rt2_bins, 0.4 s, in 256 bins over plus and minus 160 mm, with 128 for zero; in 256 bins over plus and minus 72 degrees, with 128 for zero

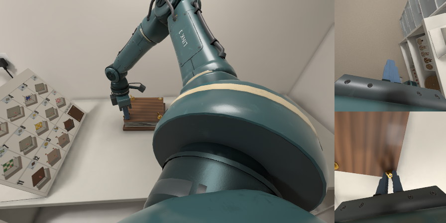R 449 -447 81, 0 0 -100, -75 66 0, 12. L 429 251 202, 37 -1 -93, -1 -100 0, 0. Base. Head -64 40. Camera 66 -77 523, 33 -69 -64, -90 -43 0

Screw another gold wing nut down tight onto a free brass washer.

0 128 128 128 128 128 128 161 128 128 128 128 128 128 255 128 128 128 128 128
